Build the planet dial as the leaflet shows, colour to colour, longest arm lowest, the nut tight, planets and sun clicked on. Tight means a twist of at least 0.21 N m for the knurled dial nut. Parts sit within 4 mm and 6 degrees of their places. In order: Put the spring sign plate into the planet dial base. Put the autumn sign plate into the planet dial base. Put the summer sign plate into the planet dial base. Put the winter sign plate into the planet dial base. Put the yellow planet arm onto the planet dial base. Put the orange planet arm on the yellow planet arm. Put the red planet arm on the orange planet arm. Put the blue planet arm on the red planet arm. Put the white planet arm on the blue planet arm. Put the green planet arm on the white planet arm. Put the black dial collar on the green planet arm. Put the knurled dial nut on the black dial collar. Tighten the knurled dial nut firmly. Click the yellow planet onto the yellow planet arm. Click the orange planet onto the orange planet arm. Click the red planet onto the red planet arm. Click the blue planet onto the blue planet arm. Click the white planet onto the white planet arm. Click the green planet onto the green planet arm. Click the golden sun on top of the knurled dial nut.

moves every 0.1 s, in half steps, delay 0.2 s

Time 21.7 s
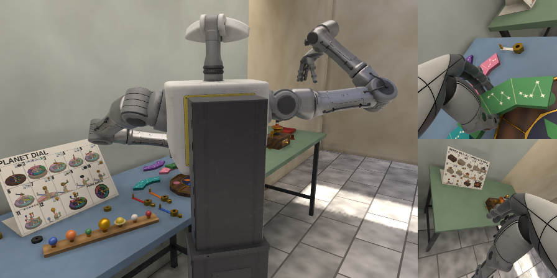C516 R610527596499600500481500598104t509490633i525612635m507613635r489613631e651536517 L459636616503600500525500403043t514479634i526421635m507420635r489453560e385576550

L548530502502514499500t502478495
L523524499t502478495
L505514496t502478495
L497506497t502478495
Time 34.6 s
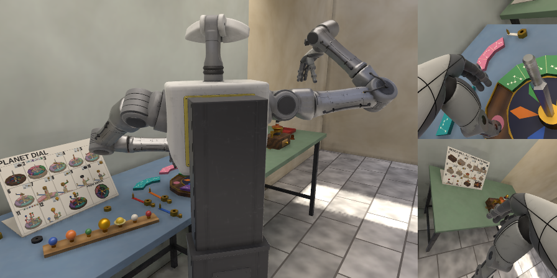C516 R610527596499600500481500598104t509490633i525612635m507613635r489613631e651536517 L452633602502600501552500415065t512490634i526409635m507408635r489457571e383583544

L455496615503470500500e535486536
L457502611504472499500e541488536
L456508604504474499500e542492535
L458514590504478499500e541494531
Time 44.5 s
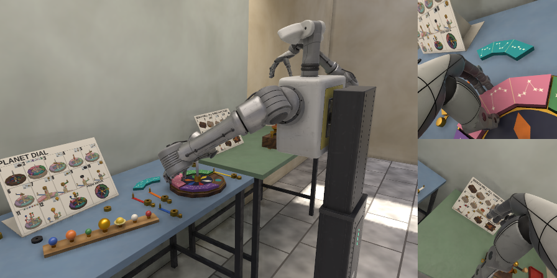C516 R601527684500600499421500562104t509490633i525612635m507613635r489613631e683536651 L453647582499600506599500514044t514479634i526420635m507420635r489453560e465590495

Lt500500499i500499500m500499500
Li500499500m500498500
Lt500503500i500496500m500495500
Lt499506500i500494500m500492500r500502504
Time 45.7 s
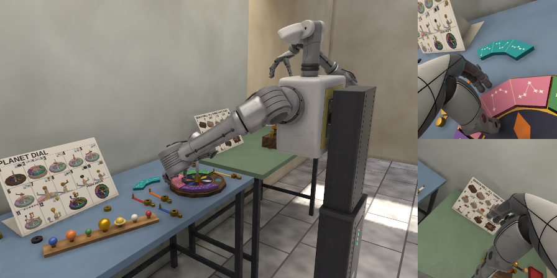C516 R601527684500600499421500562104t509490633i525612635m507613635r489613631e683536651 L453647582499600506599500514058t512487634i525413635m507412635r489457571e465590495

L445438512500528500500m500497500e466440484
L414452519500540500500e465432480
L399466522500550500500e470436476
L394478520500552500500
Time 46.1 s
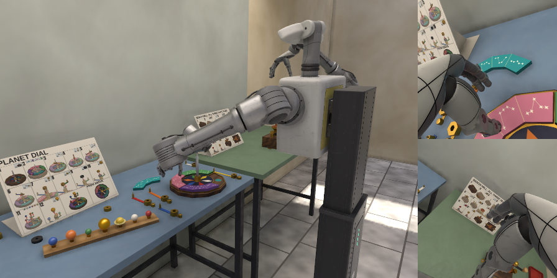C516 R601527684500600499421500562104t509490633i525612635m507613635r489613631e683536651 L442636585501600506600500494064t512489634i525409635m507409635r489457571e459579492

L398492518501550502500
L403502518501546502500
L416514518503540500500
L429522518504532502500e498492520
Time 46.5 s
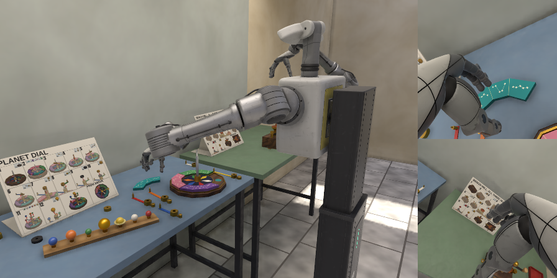C516 R601527684500600499421500562104t509490633i525612635m507613635r489613631e683537651 L421634590503600503591499458064t512489634i525409635m507409635r489456571e455570489

L451530510504524502500
L473530502503516503500
L489520496501508502500
hold
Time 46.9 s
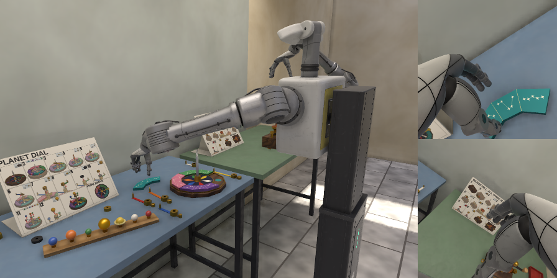C516 R601527684500600499421500562104t509490633i525612635m507613635r489613631e683537651 L410640594503600504581500442065t512489634i525409635m507409635r489456571e455569493

hold
hold
L502520499
L503538500
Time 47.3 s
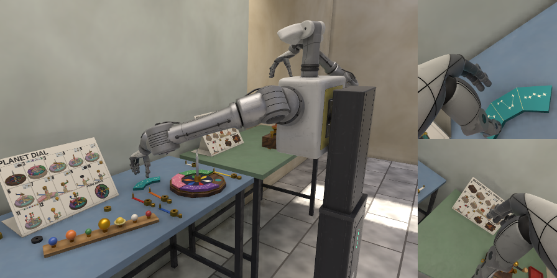C516 R601527684500600499421500562104t509490633i525612635m507613635r489613631e683537651 L409641593503600504581500441065t512489634i525409635m507409635r489456571e455570493

L501546502
L500544500501500502500
L500534497
L500522497t500499499i500502500m500502500
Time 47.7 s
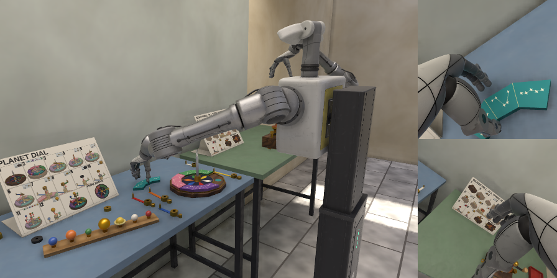C516 R601527684500600499421500562104t509490633i525612635m507613635r489613631e683537651 L409650594503600504581500441065t512489634i525409635m507409635r489456571e458575495

L499512496t501496499i500505500m500505500
Lt501493500i500508500m500508500
L502500499t502490500i500510500m500510500
Lt502489500i500511500m500511500
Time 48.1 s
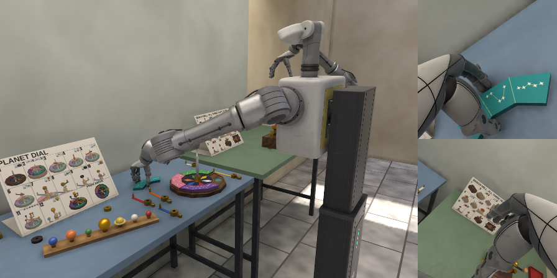C516 R601527684500600499421500562104t509490633i525612635m507613635r489613631e683537651 L409653594502600504581501441057t513486634i525413635m507413635r489456571e459578496

Lt502490500i500507500m500510500
Lt500499500i500501500m500501500
L502498496t500490498i499504499m499503498r500500498
L502490496t501481496i499508498m499507497r500500497
L506478498t502479495i499510498m499509497r500500497
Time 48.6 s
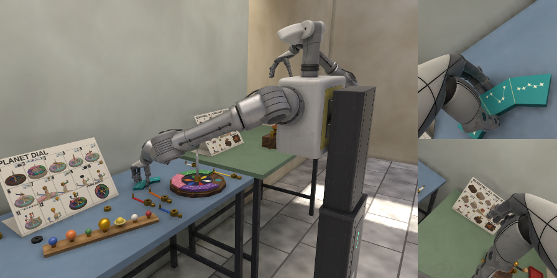C516 R601527684500600499421500562104t509490633i525612635m507613635r489613631e683537651 L409653594502600504581501441045t513481634i526420636m507419635r489456571e459578495

L531454503t502478495i499512497m500511497r500500497e490476491
L560438510t501479495m500512497r500500497e488472486
L590440521t501479496i499512498r500500497e493482495
L608450530499506498500t501479495r500499497e498490507
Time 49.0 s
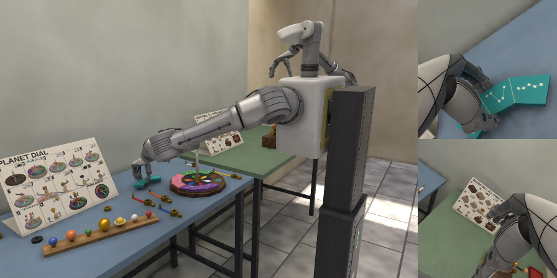C516 R601527684500600499421500562104t509490633i525612635m507613635r489613631e683537651 L413647595502600504581501441043t514479634i525420635m507420635r489456567e457574493

L615462535499534498500t501478495m500511497r500499497e495484507
L613470539499564498500t501478496r500499497e489468506
L610478538500582497500t501478496r500499497
L607480538500590497500t501478496
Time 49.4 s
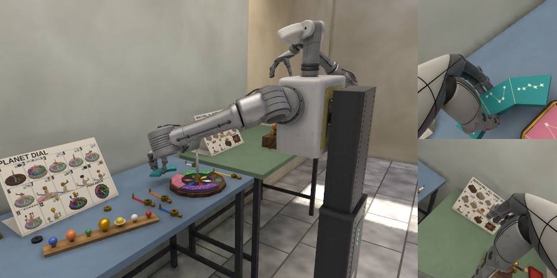C516 R601527684500600499421500562104t509490633i525612635m507613635r489613631e683537651 L439637603502600503564501423043t514479634i526421635m507421635r489455563e456570493

L602484535500592497500t501478495r500499498
L598484530500592497500t501478495r500499499
L598486520500590497500t501478495
L594488510500590497500t501478495
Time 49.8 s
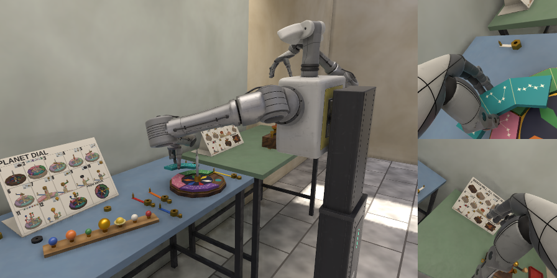C516 R601527684500600499421500562104t509490633i525612635m507613635r489613631e683537651 L459635610504600500512500401043t514480634i526421635m508421635r489454561e453558500

L594492497500590497500t501478495m499510498
L598494489500590497500t501478495
L599498475500592497500t501478495
L596504462499590496500t501478495
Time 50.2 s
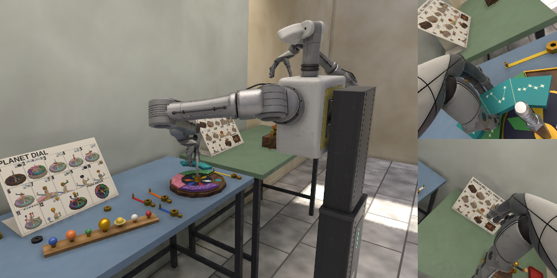C516 R601527684500600499421500562104t509490633i525612635m507613635r489613631e683537651 L482633611503600497441500419043t514479634i526421636m507420635r489454560e455550512

L590514451499586496500t501478495e519532539
L580524446499578498500t501478495e519528539
L559532456499560498500t501478495e518530532
L540538470499542498500t501478495e519532529
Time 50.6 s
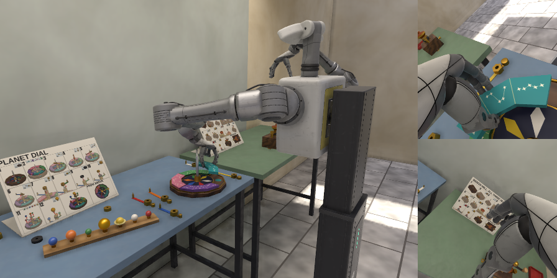C516 R601527684500600499421500562104t509490633i525612635m507613635r489613631e683536651 L499636603502600496407501463043t514479634i525421636m507420635r489454560e458557518

L520530483499522498500t501478495e514524520
L506518492t501478495e509514514
L500508497t501478495
Lt501478495
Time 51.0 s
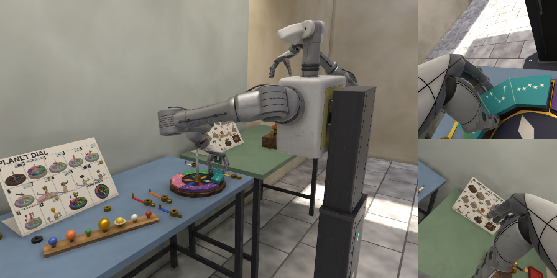C516 R601527684500600499421500562104t509490633i525612635m507613635r489613631e683536651 L507643598502600495401501488043t514479634i525421636m507420635r489454560e460561522

Lt501478495
L500498497t501478495
Lt501478495
Lt501478495
Lt501478495
L502504499497498500500t501478495
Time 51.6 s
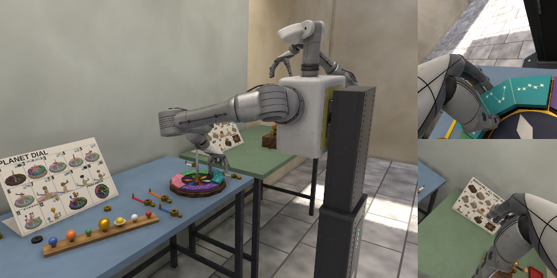C516 R601527684500600499421500562104t509490633i525612635m507613635r489613631e683536651 L507644598502600495401501488043t514479634i525421636m507420635r489454560e460562522

L502508499494498499500t501478495
L502510499t501478495
L500510497t501478495
L500506497t501478495
L500502497t500483497i499508499m500508498
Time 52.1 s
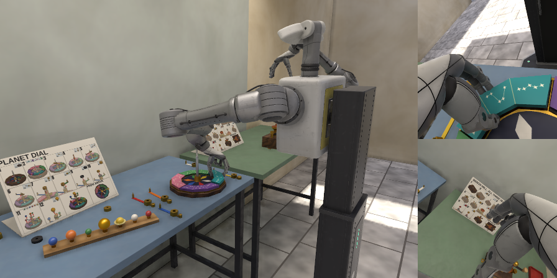C516 R601527684500600499421500562104t509490633i525612635m507613635r489613631e683536651 L507646598502600492401501487043t514479634i525421636m507420635r489454560e461563523

L500500497t500494499i500503499m500503499
L500500497t500501500i500499500m500499500
hold
Li500499500m500499500
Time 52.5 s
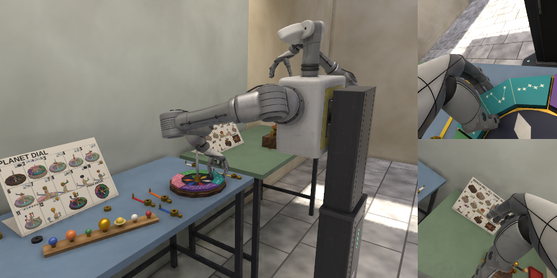C516 R601527684500600499421500562104t509490633i525612635m507613635r489613631e683536651 L507647598502600492401501487044t513480634i526421636m507420635r489454560e461564523

Lt500500499i500499500m500498500
Lt500502500i500497500m500496500
Lt499506500i500493500m500492501r500501503
Lt499505500m500492500r500502506
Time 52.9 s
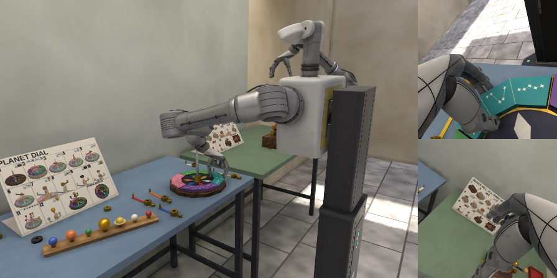C516 R601527684500600499421500562104t509490633i525612635m507613635r489613631e683536651 L506647598502600492401501487048t513482634i526418636m507418635r489454560e461564523

Lt500503500m500496500r500503507
Lr500502507
Lt500499500m500501500
Lr500500503
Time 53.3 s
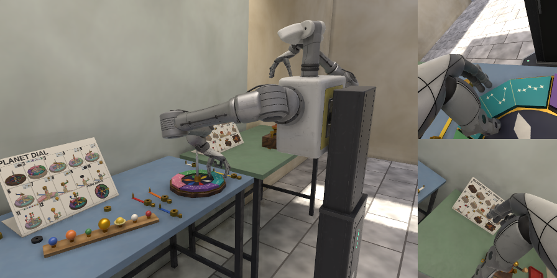C516 R601527684500600499421500562104t509490633i525612635m507613635r489613631e683536651 L506647598502600492401501487059t512487634i526412636m507411635r489457569e461564523

hold
hold
L504466486502480499500t500502500i500498500m500498500r500500501
L508434470503458500500
L508430441504438502500e452432399
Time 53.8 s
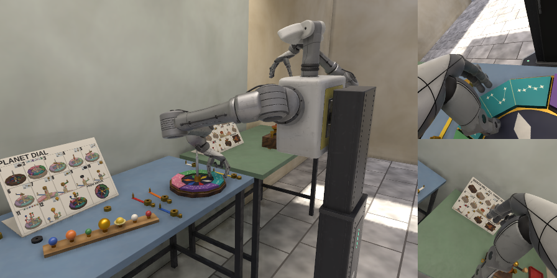C516 R601528685500600499421500562104t509490633i525612635m507613635r489613631e683536651 L507644598503600493402501482058t513486634i526412636m507412635r489457571e460562521

L507442418504424502500e457432377
L484460412506414501500e470462351
L455478421506410501500e488512336
L432500431504410499500e511562338
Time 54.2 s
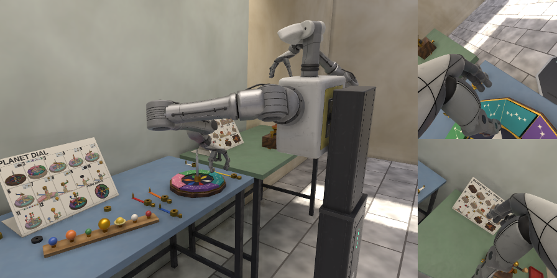C516 R601527684500600499421500562104t509490633i525612635m507613635r489613631e683537651 L506632584502600497425500434061t512488634i526410636m507410635r489457571e451550495

L420516442504412502500e527582355
L424530443504418505500
L437538443502428506500
L459542454501444504500
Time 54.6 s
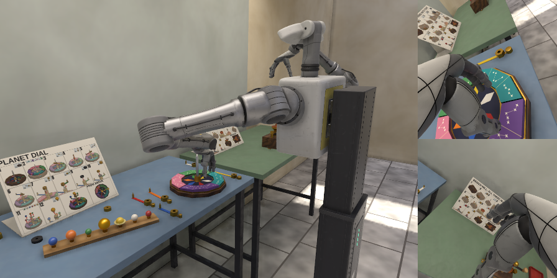C516 R601527684500600499421500562104t509490633i525612635m507613635r489613631e683537651 L490634571502600501479502402061t512488634i526410636m507410635r489457571e456564464

L474542469501458504500
L489530483500476503500
hold
L497502497501498502500
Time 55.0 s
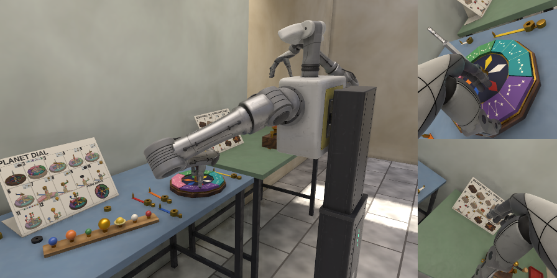C516 R601527684500600499421500562104t509490633i525612635m507613635r489613631e683537651 L484642564500600502511502401061t512488634i526410636m507410635r489457571e463576454

hold
hold
L500508497t500499500i500501500m500501500
L500516497498500501500t500496500i500502500m500502500
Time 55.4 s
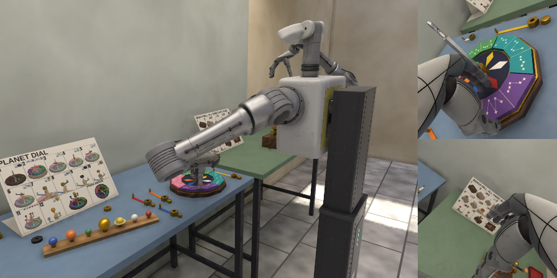C516 R601527684500600499421500562104t509490633i525612635m507613635r489613631e683537651 L483643564500600502511502401061t512488634i526410636m507410635r489457571e463577453

L499516498t501491500i500504500m500504500r500499498
L499510498t500497500i500502500m500502500r500499500
L500506497t501496500i500505500m500505500
Lt500497500i500505500m500505500r500500501
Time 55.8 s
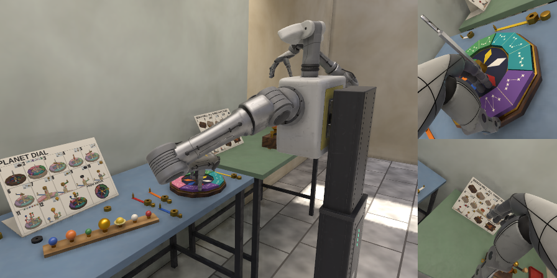C516 R601527684500600499421500562104t509490633i525612635m507613635r489613631e683537651 L483646564499600501511501401053t513482634i526413636m507413635r489456571e464579454

L500500497i500505500m500505500
Lt500499500i500501500m500501500
Lt500495499i500503499m500502499r500500499
Lt500491498i500505499m500504499r500500497
L499500498t501489498m500505499
Lt500489498i499506499m500505499r500500497
L499498498500498500500t500489498r500500497
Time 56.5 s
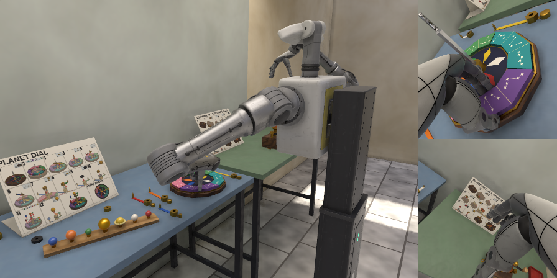C516 R601527684500600499421500562104t509490633i525612635m507613635r489613631e683537651 L483646564499600501511501401044t514479634i526419635m507418635r489456569e464579454

L497500500t500492499i499504499m500504499
Lt500498500i500501500m500501500r500500501
Lt500501500i501499500m500499500
L500498497
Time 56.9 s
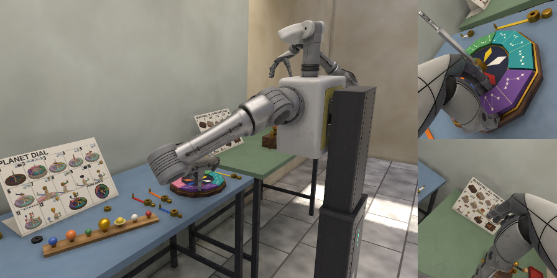C516 R601527684500600499421500562104t509490633i525612635m507613635r489613631e683537651 L482647565499600501512501401044t514479634i525419635m507419635r489456566e464579454

Lt500501500i500499500m500499500
Lt500501500i500498500m500498500
Lt499503500i500496500m500496500
Lt499504500i500496500m500496500
Lt499504500i500497500r500500502
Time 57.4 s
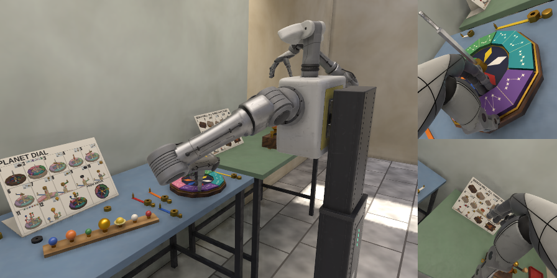C516 R601527684500600499421500562104t509490633i525612635m507613635r489613631e683537651 L482646565499600501512501401048t514481634i526417635m507416635r489456568e464579454

Lt499503500i500498500
Lr500501502
Lm499499500
Lt500501500r500500501
Lr500500501
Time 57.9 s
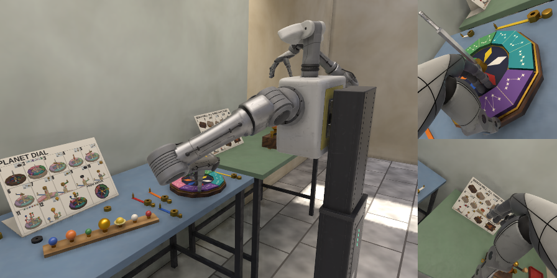C516 R601527684500600499421500562104t509490633i525612635m507613635r489613631e683537651 L482646565499600501512501401057t513486634i526413635m506412635r489457571e464579454

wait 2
L515472511t501496500i499504500m500503500
L530446530t501495500i499505500m500504500
L552442556502502499500m500504500e481502568
L570454575502508496500t500501500i500500501m500501500e483512595
L577468587499524490500t500495500i500502500m500502500r500500499
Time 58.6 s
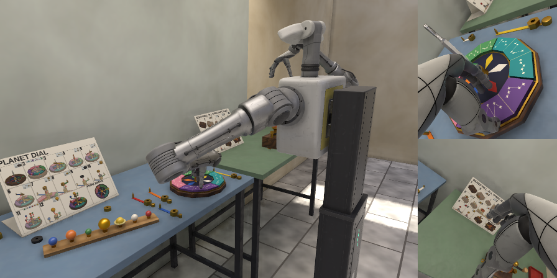C516 R601527684500600499421500562104t509490633i525612635m507613635r489613631e683536651 L486639569499600502512502401050t513482634i525417635m506415635r489457571e462579462

L577478592500540482500t500500501i500501500m500501500r500499500
L572486593499550477500t500498500r500499500
L568494591497554474500t500491499i500505500m500505500r500500498
L568500591495554473500t500499499i500499500m500499500r500501500
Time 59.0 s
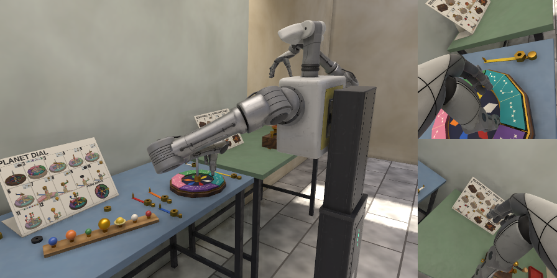C516 R601527684500600499421500562104t509490633i525612635m507613635r489613631e683536651 L503634589509600500491501400046t514480634i525418635m506417635r489456571e458577486

L570506590495552475500t500494499i500502500m500502500r500501500
L564512580493544480500t499504500i500498500m500499500
L557518565494536484500r500500501
L541524544495526488500t499504501
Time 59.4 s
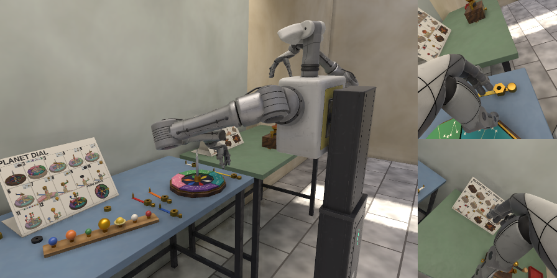C516 R601527684500600500421500562104t509490633i525612635m507613635r489613631e683536651 L519635608524596488454501411040t514476633i525420635m506419635r489457571e459566516

L526526522496518493500
L511516507
L503504500502502499500
hold
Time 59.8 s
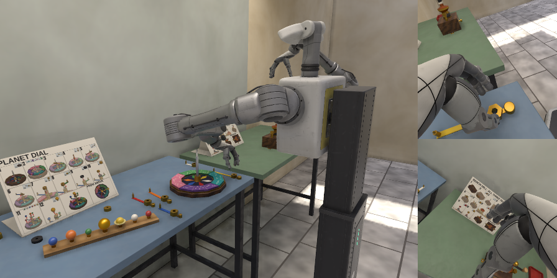C516 R601527684500600499421500562104t509490633i525612635m507613635r489613631e683536651 L528641616529593479438502421045t514480634i525419635m506419635r489457572e466570528

hold
L502518499
L502540499
L500546497500502500500
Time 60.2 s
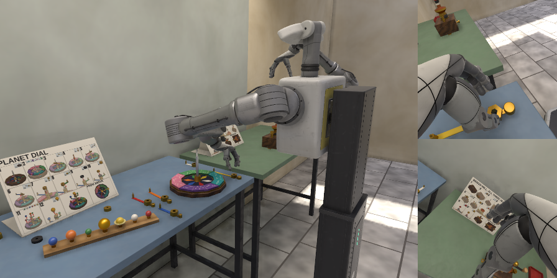C516 R601527684500600499421500562104t509490633i525612635m507613635r489613631e683536651 L528641616529594480438502421045t514480634i525419635m506419635r489457572e466571528

L499542498
L499532498
L502520496t500497500i500501500m500501500e508508506
L500510497t501494500i500505500m500504500
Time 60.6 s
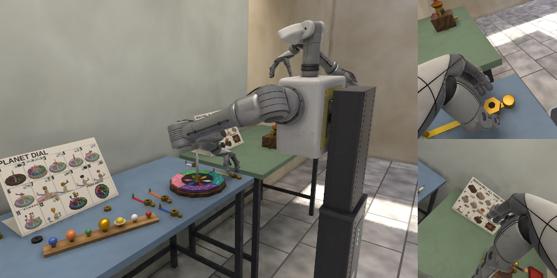C516 R601527684500600499421500562104t509490633i525612635m507613635r489613631e683536651 L528651616529593479438502422045t514480634i525419635m506419635r489457572e469577529

L500504497t501491500i500508500m500508500
Lt502489500i500510500m500510500
Lt501494500i500511500m500511500
Lt500502500i500505500m500504501
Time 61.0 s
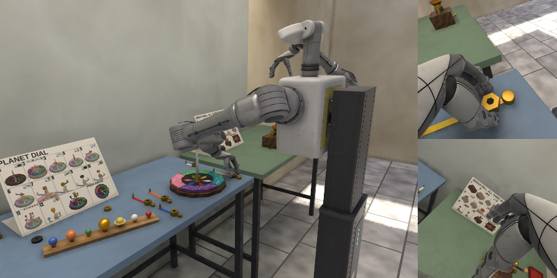C516 R601527684500600499421500562104t509490633i525612635m507613635r489613631e683536651 L528653616529593480438502422033t515473634i525425635m507424635r489457572e470577529

Lt500497499i500501499m500500499
L499500496t501488497i499502499m500501499r500499498
L499492496t502480495i499505498m500504498r500500497
L497478497500502500500t502481495i499508498m500507498r500500497
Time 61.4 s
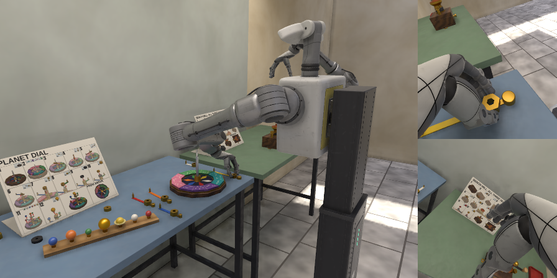C516 R601527684500600499421500562104t509490633i525612635m507613635r489613631e683536651 L528653616529594480438502422027t515471634i526428635m507428635r489457571e470577529

L487446490500520500500t501486496r500500497
L472420482500540500500t501488497i499508498m500506498r500500497
L455404475500554500500t501487497i499509498m499507498r500500497
L445402468500564500500t501484496r500500497
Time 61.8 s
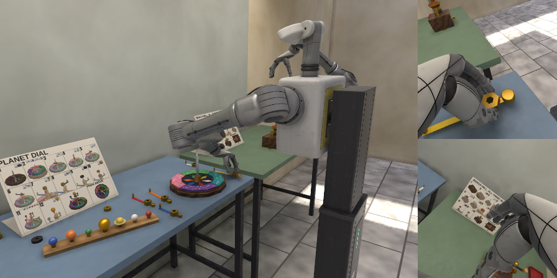C516 R601527684500600499421500562104t509490633i525612635m507613635r489613631e683536651 L525646615527594477430502428025t515469634i526428636m507428635r489456568e468572530

L437404464499572498500t501483495m499508497r500499497e505442540
L432408463497576500500t502483495r500499497e511440548
L433410457497578500500t501483495i498509497r500499497e513442547
L433412451497578500500t501484495e511446538
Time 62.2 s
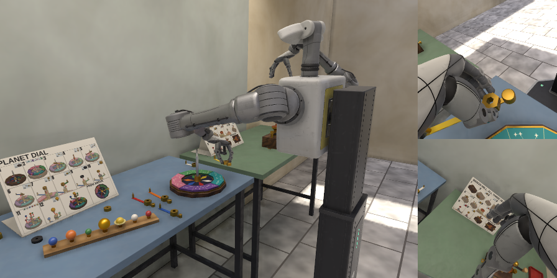C516 R601527684500600499421500562104t509490633i525612635m507613635r489613631e683536651 L513626608513594468405503468025t515469634i526428636m506428635r489456564e467561535

L429414452497576500500t501484495r500499498e509442529
L425418453498574501500t501484495m501505498e505418525
L426428458498566501500t501484495r500498499e505400522
Re500498500 L430442462496556501500t501484495e510404518
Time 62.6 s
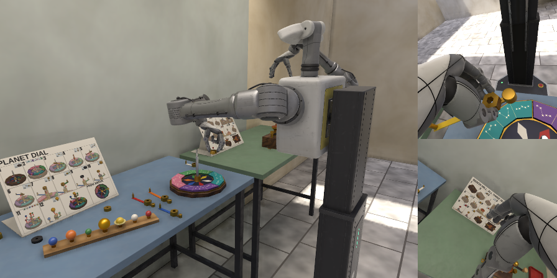C516 R601527684500600499421500562104t509490633i525612635m507613635r489613631e683537651 L497609598495594466403503523023t515468634i526428635m506430634r489455561e467547539

L442470471496544501500t501485495e513434518
L456496479498532501500t501485496i499510498m500506498e510464512
L474508488498518501500t501485496e511482517
L491508495t501485496e512490514
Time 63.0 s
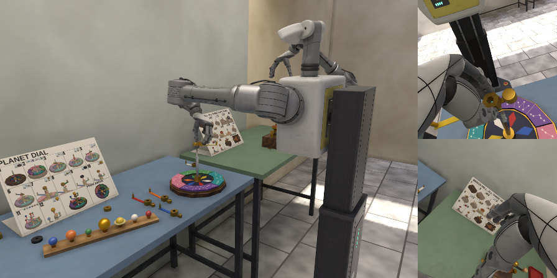C516 R601527684500600499421500562104t509490633i525612635m507613635r489613631e683537651 L483600591483594470418503557024t516468634i526428635m507429634r489453560e468532541

Lt501484495e510492512
L503500497t501484495e509490511
Lt501484495e508494509
Lt501485496i498510497
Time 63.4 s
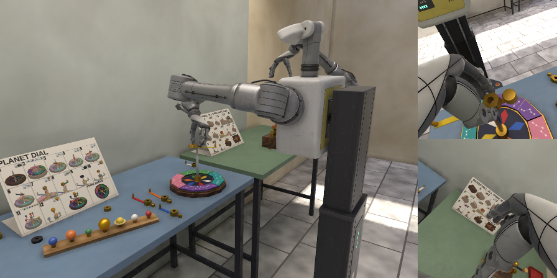C516 R601527684500600499421500562104t509490633i525612635m507613635r489613631e683536651 L481602590481594470421503562023t515468634i526428636m507429634r489453560e469529543

Lt501485496
Lt501485496
L500498497502498499500t501484495
L500498497506494495500t501484495
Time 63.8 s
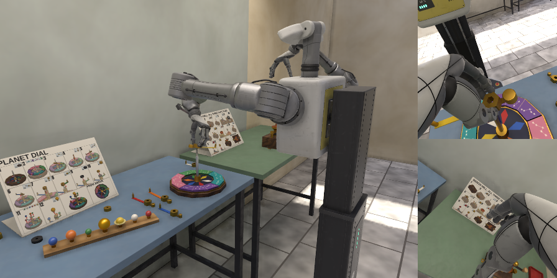C516 R601527684500600499421500562104t509490633i525612635m507613635r489613631e683537651 L481602590480593470421503562024t515469634i526429635m507430634r489453560e469529543

L497498497511490488500t501484495
L496498495513490487500t501484495
L496496495513488487500t501484495
L497496497514488486500t501484496
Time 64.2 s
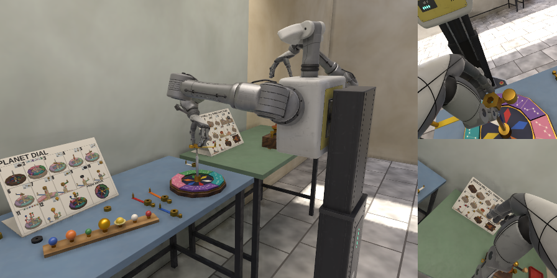C516 R601527684500600499421500562104t509490633i525612635m507613635r489613631e683537651 L481603591488596475418505557023t515469634i526428635m507430634r489453560e466530539

L497498497513488487500t501484496
L497504497509492492500t501484496
L500512497t501484495e500506500
L500520497t501484495
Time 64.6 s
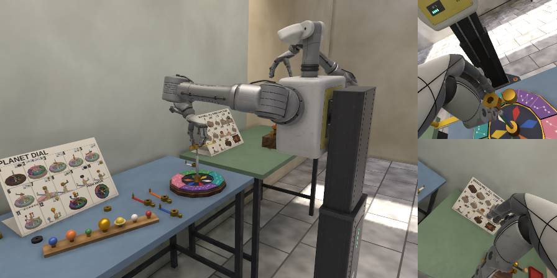C516 R601527684500600499421500562104t509490633i525612635m507613635r489613631e683537651 L481603591498598482414507551023t515469634i526428635m507430634r489453560e463531534

L500522497t501484495
L500526497t501484495
L500528497t501484495
L502528496t501484495
